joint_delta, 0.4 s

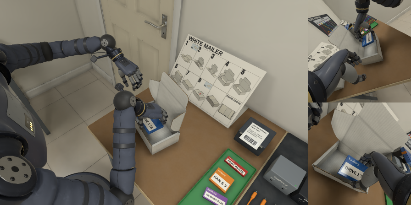R joints 30 13 -41 116 4 -105 46, 503 -70 910, 0 -1 -100, 100 -6 0, 69, tips 16 5 124, 21 88 125, 4 89 125, -13 90 121, -27 84 109. L joints 46 47 -46 99 93 -62 -40, 525 143 934, 6 -20 -98, -28 94 -21, 40, tips 15 -19 125, 21 -74 125, 4 -74 125, -13 -75 122, -27 -77 109. Torso joints 703. Base. Camera 245 -478 1569, 37 55 -75, 84 -55 1

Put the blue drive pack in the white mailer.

R492504466404489610527486t500520499i500487500m500495500r500498500l500501500 L498500500500500501498499t500500499i500500500m500500500r500500500l500500500 T501 B500500500
